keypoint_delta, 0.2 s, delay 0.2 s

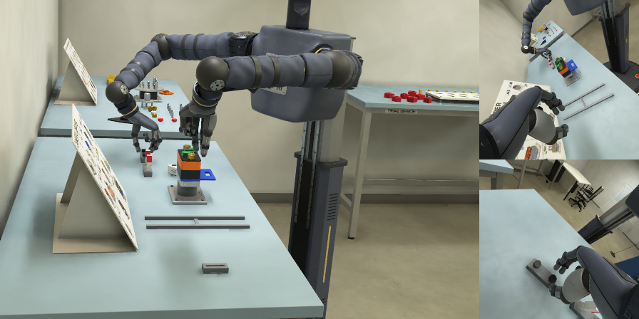R -278 591 2205, 0 100 0, 93 0 37, 28, tips 15 25 124, 23 69 126, 6 68 126, -10 40 66, -21 39 59. L -59 403 1537, 0 100 0, 30 0 -96, 26, tips 14 -26 124, 24 -67 125, 6 -67 125, -10 -40 66, -22 -39 60. Base. Camera 1490, 2 27 96, 100 -8 0

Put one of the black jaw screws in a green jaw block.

R500515501495500497504500500t500499500m500500500r500500499l501500499 L500500500502500495499500504t500500500i500500500m500500500r500500500l500500500 B500500500
